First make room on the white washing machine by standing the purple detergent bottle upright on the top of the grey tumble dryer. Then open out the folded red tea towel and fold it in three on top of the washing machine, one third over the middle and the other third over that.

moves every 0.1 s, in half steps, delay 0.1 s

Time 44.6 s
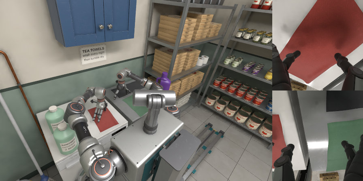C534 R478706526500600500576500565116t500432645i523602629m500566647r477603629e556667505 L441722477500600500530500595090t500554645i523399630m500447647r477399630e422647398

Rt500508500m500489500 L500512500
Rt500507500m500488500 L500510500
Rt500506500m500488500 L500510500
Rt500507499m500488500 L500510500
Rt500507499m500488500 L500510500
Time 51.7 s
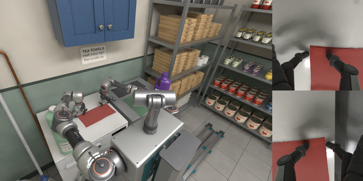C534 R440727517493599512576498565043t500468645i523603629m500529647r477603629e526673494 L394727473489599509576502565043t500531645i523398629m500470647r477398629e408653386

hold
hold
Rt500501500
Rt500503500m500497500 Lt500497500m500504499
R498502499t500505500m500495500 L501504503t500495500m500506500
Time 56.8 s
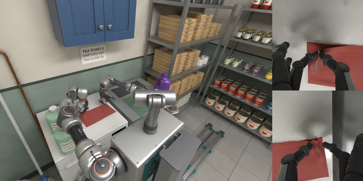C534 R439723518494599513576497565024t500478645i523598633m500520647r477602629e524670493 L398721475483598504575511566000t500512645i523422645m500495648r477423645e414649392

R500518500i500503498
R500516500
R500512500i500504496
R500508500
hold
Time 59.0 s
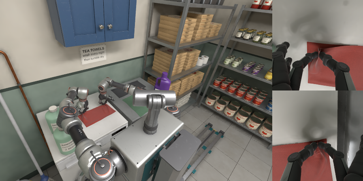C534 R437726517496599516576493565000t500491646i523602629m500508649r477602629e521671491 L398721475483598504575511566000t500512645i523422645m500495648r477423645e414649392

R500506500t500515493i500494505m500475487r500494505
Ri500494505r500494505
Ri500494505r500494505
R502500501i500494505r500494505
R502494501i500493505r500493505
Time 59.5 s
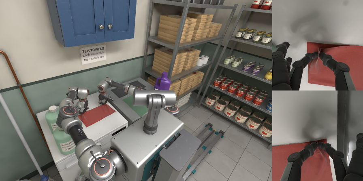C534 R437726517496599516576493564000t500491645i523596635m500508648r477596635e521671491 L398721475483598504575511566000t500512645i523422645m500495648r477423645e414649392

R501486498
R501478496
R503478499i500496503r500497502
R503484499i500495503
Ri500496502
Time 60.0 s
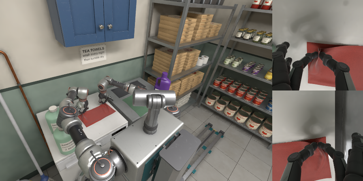C534 R438722516496599516576492564000t500491645i523588640m500508648r477588641e521669492 L398721475483598504575511566000t500512645i523422645m500495648r477423645e414649392

Ri500500499
Ri500499500
Ri500496502
R500498500i500494503
R504492495499500502500 L503494497503500499500
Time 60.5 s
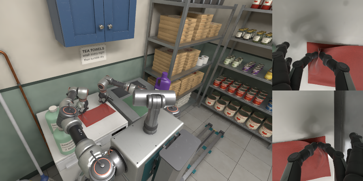C534 R438721516496599516576492564000t500491645i523584642m500508648r477587641e521669492 L398721475483598504575511566000t500512645i523422645m500495648r477423645e414649392

R510484489501500504500i500496502 L507484492507500498500
R524468474504500508500i500497501e543508522 L518470479511500500500
R537454460505500510500 L532456464515500501500
R548444447506498513500 L543446451515502501500e457434436
R556440437506498513500 L550442441514502503500
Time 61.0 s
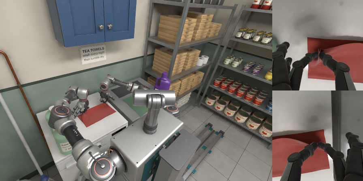C534 R444713510489598519576496564000t500491645i523577645m500508648r477587641e534669499 L403713470482597513575505566000t500512645i523422645m500495648r477423645e404637379

R561442435505500510500 L556442437511502504500
R562446433505500510500 L557446435511502504500
R563458431509498512500 L557458433513500507500
R566474428511498512500 L560474432514500509500
R566498426512500513500 L563498431515500512500
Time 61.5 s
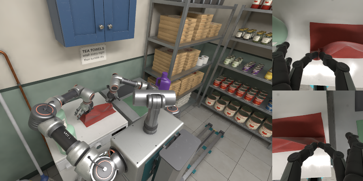C534 R459700493478594526576500565000t500491645i523577645m500508648r477587641e547668503 L417700454478594525576501565000t500512645i523422645m500495648r477423645e399624366

R566522428516500514500 L563522431516500514500
R561546430516500514500 L559544436516500514500e513478505
R557560435515500512500 L555560439514500514500e517492525
R555566439513500511500 L553568440512500513500e519510543
R553568440513500511500e510524497 L550570443513498511500e522526557
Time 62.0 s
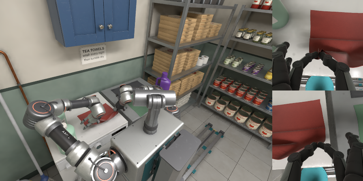C534 R478709472465584541576500565000t500491645i523577645m500508648r477587641e559675504 L435709435465584541576500565000t500512645i523422645m500495648r477423645e402618366

R546564448513500511500e494502498 L544564452513498511500
R538554458512500508500e483494500 L537554460511500510500
R524538473507500505500e483496500 L524538473506500506500
R512524485503500503500e487496500 L514524486503500503500
R505510493
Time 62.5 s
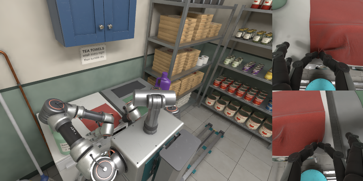C534 R488723461457576549576500565000t500491645i523577645m500508648r477587641e556675504 L445723424458576549576500565000t500512645i523422645m500495648r477423645e407627379

hold
R500500500 L500500500
hold
hold
hold
R494484511496500494500 L493482508495498496500
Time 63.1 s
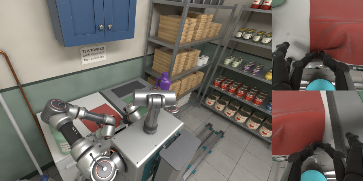C534 R488724461457576549576500565000t500491645i523577645m500508648r477587641e556675504 L445724424458576549576500565000t500512645i523422645m500495648r477423645e407627379

R484466522489500490500 L483464517490498492500
R470452538483500483500 L470452530482500485500
R459446551478500479500 L459446543475500481500
R452448559474500478500 L454448554474500476500
R448458564472500477500 L450458559474500476500
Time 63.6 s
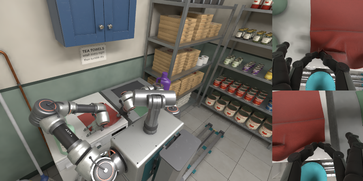C534 R479712471471589535576499565000t500491645i523577645m500508648r477587641e559665506 L437712433469589534575501566000t500512645i523422645m500495648r477423645e402618365

R441480570474500478500 L443480565474502476500
R437504575476500479500 L439504570474502478500
R434524579478502477500 L437524571472500482500
R437536575481502476500 L440536568474500484500
R451542561485500478500 L450542557477500488500
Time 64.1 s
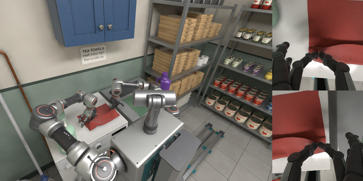C534 R464712489491599514576498565000t500491645i523577645m500508648r477587641e551664505 L423712449486598511575503566000t500512645i523422645m500495648r477423645e399628368

R465546545489500483500 L463544540482500490500
R484548522494502487500 L483544517487500493500
R499544502497502490500 L500544500491500497500
R505532493498500495500 L506534494494500500500
R505522493 L506520496
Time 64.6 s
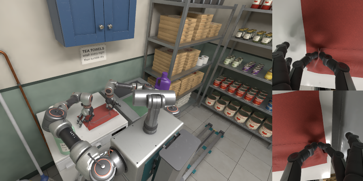C534 R459725496505600504576493565000t500491645i523577645m500508648r477587641e538669500 L417725455495600496576507565000t500512645i523422645m500495648r477423645e404643380

R504512495 L503510497
hold
hold
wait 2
R502500501t500512494i500503499m500479489r500502499 Lt500489495i500498499m500519490r500497499
R503500503t500501497i500511494m500494494r500507495 L498500499t500499498i500489494m500504495r500488493
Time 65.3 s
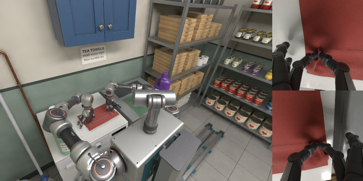C534 R459726496505600504576493565000t500491645i523577645m500508648r477587641e539669500 L417726455494600496576507565000t500512645i523422645m500495648r477423645e403644380

R504500506t500488499i500516491m500510498r500513490 L497500497t500509500i500482490m500487499r500482489
R508502507t500484500i500518489m500516499r500511491 L495500496t500513500i500483489m500481499
R515500512499500502500t500483501i500516489m500518501r500510492 L493498495t500514501i500487491m500480501r500487491
R520500516t500490501i500510492m500511501r500507494 L490498492t500508500i500491493m500489500r500491493
R523500519t500495500m500504500r500507494 L489500490i500494495m500496500r500493495
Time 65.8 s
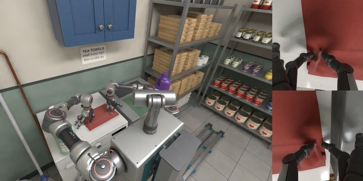C534 R462726498504600504576494565028t500477645i523599632m500522647r477598634e543669502 L416726454494600496575507565028t500524645i523401633m500478647r477403633e402643378

R524500521r500504496 L487502489e494494492
R524500521i500503497r500504497 L487500489
R522498521 L487498489
R514488520t500501500 L487488495i500498498
R503476520 L486476504
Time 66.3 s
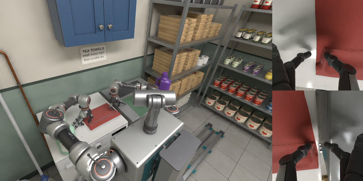C534 R468726504504600504576494565033t500473645i523600632m500524647r477603629e549669503 L412726451494600496576507565032t500526645i523399631m500476646r477397629e401642375

R484470520 L481470517
R464472519501500503500 L474470531504500501500
R442484520504500506500 L465484545508500503500
R424496522507500509500 L457498555509500503500
R420502523507500509500 L454504558511500504500
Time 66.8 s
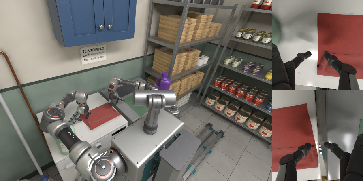C534 R459719510501600506576495565032t500474645i523600632m500524647r477602630e539665501 L405719459493600499575506565032t500526645i523399631m500476646r477397629e404643380

R420504523509500512500 L456506559513500505500
R427508521507500511500 L460508554511500504500
R440512519506500508500 L467512546509500503500
R464518511504500506500 L480516527508500503500
R486518504 L492520510
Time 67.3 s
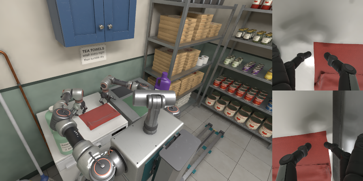C534 R440721515494599510576498565032t500474645i523600632m500524647r477602630e526665495 L395721472491599508575502566032t500526645i523399631m500476646r477397629e409649387

R497512501 Li500497497
R498504499502500501500 L502504501
hold
hold
R502506505 L505506504
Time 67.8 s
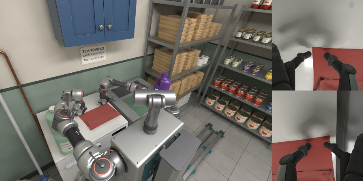C534 R438724515493599512576498565032t500474645i523600632m500524647r477602630e524666494 L394724474490599509575501566032t500526645i523399631m500476646r477397629e409651387

R507510509 L510510508
R507514509499500502500 L512514508
R506516508 L510516508
R504512506 L504514506501500503500
R501508503 L501508503
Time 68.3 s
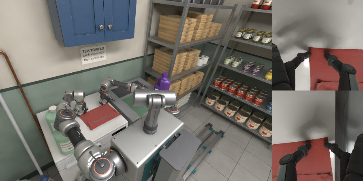C534 R440727517492599511576499565032t500474645i523600632m500524647r477602630e526667495 L396727475490599509575501566032t500526645i523399631m500476646r477397629e411653389

L500506500
hold
Lt500501501
hold
Rt500502500i500503497m500498500r500501499 Lt500499501i500498498m500502500
R498506499t500505500m500495500 L499506502t500496500m500505500
R496506499 L501506503
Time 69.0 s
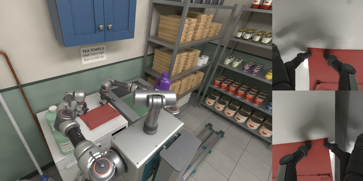C534 R440727517491599511576499565029t500476645i523600632m500522646r477601631e526668495 L397727476490599510575501566028t500524645i523400631m500478646r477397629e411653389

R496506499t500505500m500495500 L501506503t500496500m500505500
R498506499t500505500m500495500 L501506503t500496500m500505500
R498506499 L503506503m500505500
R496506499t500505500m500495500 L502506505t500496500m500505500
R496506499t500505500m500495500 L502506505m500505500
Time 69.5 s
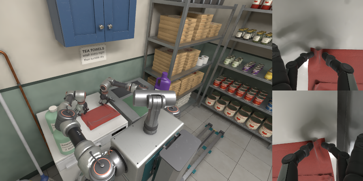C534 R439727516491599511576499565017t500481645i523599632m500516646r477601631e525668495 L398727477489599510575501566016t500519644i523400632m500485646r477397629e412653390

R496506499t500505500 Lt500497501m500505500
R496506499t500505500m500495500 L503506503t500497501m500505500
R496506499t500505500m500495500 L503506503t500497501m500505500
R496506499t500505500m500495500 L502506505t500496500m500505500
R496506499t500505500m500495500 Lt500496500m500505500
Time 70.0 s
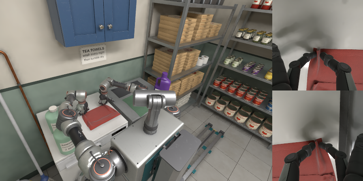C534 R438727515491599511576499565006t500486645i523599632m500509646r477601631e524668494 L399727478489599510575501566006t500514644i523400632m500491647r477397629e413653391

Rt500505500m500495500 L501506503t500496501m500505500
Rt500505500m500495500 Lm500505500
Rt500505500m500494500 Lt500496501m500506500
Rt500506499m500493499 Lt500498499m500505498
Rt500505498i500503497m500493497 Lt500492497i500499499m500513494r500503502
Rt500511496i500501499m500485493r500499501 Lt500486494i500503502m500521489r500506505
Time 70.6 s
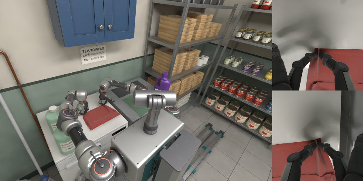C534 R437727515491599511576499565000t500489646i523599632m500506648r477601631e524667494 L399727478489599510575501566000t500512646i523400632m500494648r477397629e413653391

R501508503502500501500t500516493i500497502m500479489r500496503 Lt500485493i500506505m500523488r500506505
R502500501505500504500i500495504m500477488r500493506 L498500499503502503500i500506505r500506505
R504488499508500507500t500516493i500494504r500493505 L499488497508502507500i500504503r500506505
R510468491514498514500i500496503r500494505 L505468493517500512500i500504503r500507505
R517452483522498521500t500514494m500480490r500493505 L514450486524500517500t500489496m500517492r500507504e465428456
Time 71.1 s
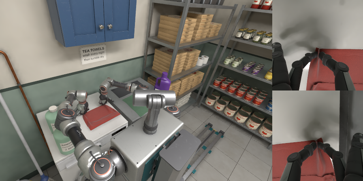C534 R437726515488598515576499565000t500489646i523592638m500506648r477595636e527667495 L399726478487598513576501565000t500511645i523407638m500494648r477405636e411651389

R524444474526500522500t500510496i500499500m500486494r500493504 L523442476527500520500t500492497m500512495r500505504
R527446471526500524500t500509496i500500499m500488494r500496502 L527446471526500522500t500491497m500513494r500506503
R530456470526500524500r500498501 L528458468526500522500t500492497r500506503
R531468466526500522500r500496502 L533468465526500522500t500491496m500515493r500504502
R535478461528500523500i500505497r500495503 L537476460526500524500m500514494r500504502
